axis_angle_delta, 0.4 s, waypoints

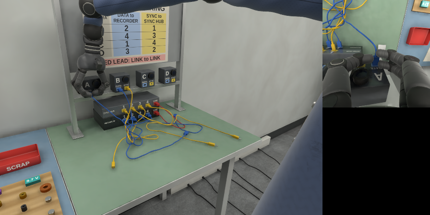R 945 133 998, 0 16 -99, -3 99 16, 7, tips 0 -18 159, 15 8 162, -15 16 160. Base. Camera 63 336 1296, 78 -50 -38, -53 -85 2

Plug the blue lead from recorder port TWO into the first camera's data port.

position: -0.1 0.0 0.1; rotation: -0.04 0.86 -0.51 0.2; gripper: 2.9; thumb: 0.0 -0.8 -0.1; index: 0.0 1.7 -0.2; middle: 0.0 0.9 0.0
base: 0.0 0.0 0.0
